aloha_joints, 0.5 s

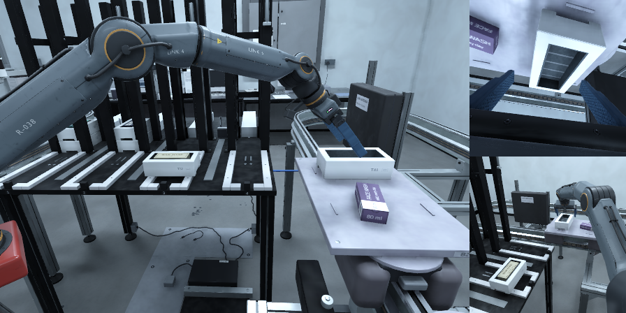R joints 14 49 55 -24 42 39, 915 -302 181, 49 -41 -77, 64 77 0, 128. Torso joints 630. Camera 186 -625 445, 60 70 -38, 75 -66 -3
[0.251, 0.859, 0.955, -0.424, 0.734, 0.674, 1.00, 0.630]

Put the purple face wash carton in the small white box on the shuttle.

[0.412, 0.734, 1.131, 0.084, 0.612, -0.145, 1.00, 0.630]
